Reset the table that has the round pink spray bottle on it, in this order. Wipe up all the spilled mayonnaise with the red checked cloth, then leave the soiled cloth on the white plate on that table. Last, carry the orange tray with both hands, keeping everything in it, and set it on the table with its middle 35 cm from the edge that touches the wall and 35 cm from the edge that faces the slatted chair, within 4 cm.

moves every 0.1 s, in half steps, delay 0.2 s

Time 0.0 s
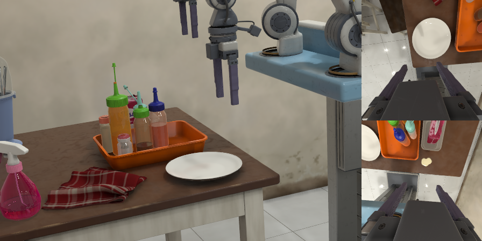C516 R496565715500600500466500594080e564475709 L517591609500600500466500594080e571479618

hold
R499502491 L502500499
R499504479 L503498498
R497510450499498503500 L506496494
R497516419498498504500 L507492489
R495522387497498507500 L511490484
R494526367497498507500 L515486479
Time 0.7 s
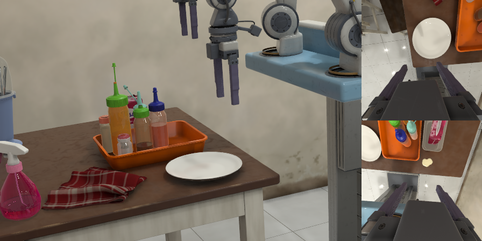C516 R495566713500600500466500594080e564475709 L517591609500600500466500594080e571479618

R494528355495498508500 L520484471
R495530349495496508500 L524480466
R494532348495496508500 L526478462
R491532347495496508500 L530474457
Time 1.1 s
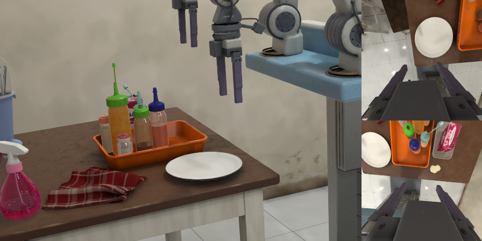C516 R494569693496600499464499593080e562475709 L519589606500600500466500594080e574478618

R483536350495496508500 L531474455
R476540350494496509500 L532472454
R465546354494496509500 L534472453
R455550358494496509500 L534472453
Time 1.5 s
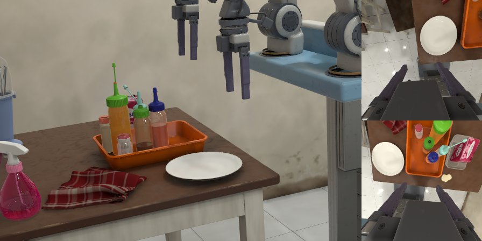C516 R493575670492600498462499593080e554476703 L523585599499600500466500594080e579477617

R444556365494496509500 L534472453
R432562373494496509500 L531472452
R421566382494496509500 L532472454
R410570391495494510500 L529474456
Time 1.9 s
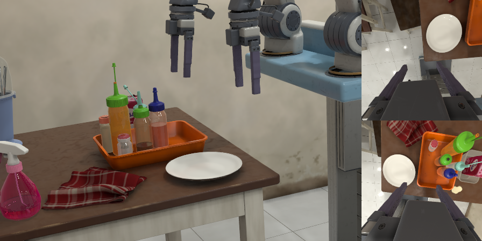C516 R486582647488599495460500592080e542480690 L529581592499600500466500594080e584476617

R402574401495494510500 L528476461
R396578410495494510500 L524480466
R391580417494494509500 L520482471
R387580422495494510500 L516486476
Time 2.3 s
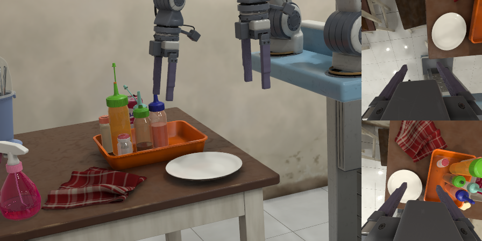C516 R474593629483598493458500591080e529490676 L533577585499600500466500594080e588475617

R387582425 L513490483
R390586427496496509500 L509492487
R401588437495496508500 L505496492
R419588450495496508500
